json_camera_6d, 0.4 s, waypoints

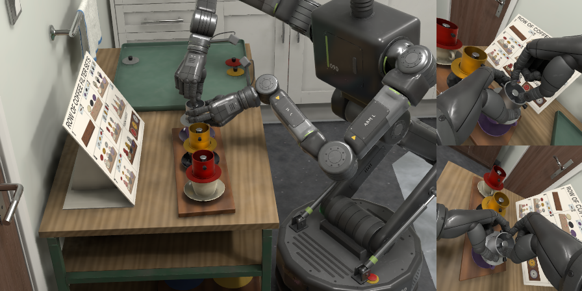R -65 -133 1901, 2 83 56, -38 52 -76, 8, tips 14 30 124, 16 63 126, 7 43 74, -10 41 66, -21 40 59. L -66 -103 1920, -79 11 61, 49 -49 72, 50, tips 15 -13 124, 24 -77 125, 6 -78 125, -10 -43 56, -22 -42 51. Base. Camera 1099, -2 -83 -56
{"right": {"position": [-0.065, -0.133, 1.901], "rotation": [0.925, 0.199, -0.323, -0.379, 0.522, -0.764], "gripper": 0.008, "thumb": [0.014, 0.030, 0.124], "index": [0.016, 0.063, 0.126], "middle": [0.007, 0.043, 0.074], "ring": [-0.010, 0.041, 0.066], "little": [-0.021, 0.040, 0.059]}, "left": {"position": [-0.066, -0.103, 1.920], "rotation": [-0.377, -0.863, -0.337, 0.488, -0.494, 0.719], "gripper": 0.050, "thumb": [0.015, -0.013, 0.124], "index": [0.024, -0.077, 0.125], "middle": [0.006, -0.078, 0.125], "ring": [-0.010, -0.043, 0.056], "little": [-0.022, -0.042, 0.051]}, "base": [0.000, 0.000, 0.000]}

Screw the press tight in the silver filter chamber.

{"right": {"position": [-0.066, -0.132, 1.902], "rotation": [0.943, -0.202, 0.264, 0.331, 0.520, -0.787], "gripper": 0.008, "thumb": [0.014, 0.030, 0.124], "index": [0.016, 0.062, 0.126], "middle": [0.007, 0.044, 0.074], "ring": [-0.010, 0.041, 0.066], "little": [-0.021, 0.039, 0.060]}, "left": {"position": [-0.066, -0.103, 1.920], "rotation": [-0.376, -0.863, -0.338, 0.488, -0.494, 0.719], "gripper": 0.035, "thumb": [0.017, -0.043, 0.117], "index": [0.022, -0.062, 0.123], "middle": [0.006, -0.065, 0.122], "ring": [-0.010, -0.044, 0.056], "little": [-0.022, -0.042, 0.051]}, "base": [0.000, 0.000, 0.000]}
